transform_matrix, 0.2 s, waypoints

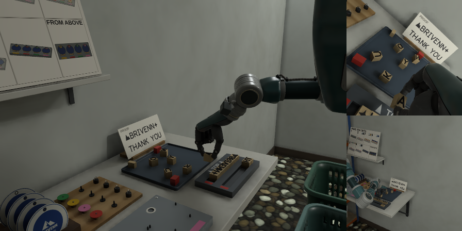R 386 -317 65, 0 0 -100, 100 -5 0, 10, tips 15 29 124, 16 63 126, 7 45 63, -10 42 56, -22 41 51. Base. Camera 87 390 412, 49 -83 -29, -87 -50 -3
matrix: 0.054 0.999 0.000 0.386 0.999 -0.054 0.001 -0.317 0.001 -0.001 -1.000 0.065; gripper: 0.010; thumb: 0.015 0.029 0.124; index: 0.016 0.063 0.126; middle: 0.007 0.045 0.063; ring: -0.010 0.042 0.056; little: -0.022 0.041 0.051
base: 0.000 0.000 0.000

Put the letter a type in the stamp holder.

matrix: 0.065 0.998 0.001 0.358 0.998 -0.065 -0.002 -0.333 -0.001 0.001 -1.000 0.065; gripper: 0.000; thumb: 0.016 0.040 0.122; index: 0.017 0.053 0.123; ring: -0.010 0.043 0.055; little: -0.021 0.040 0.052
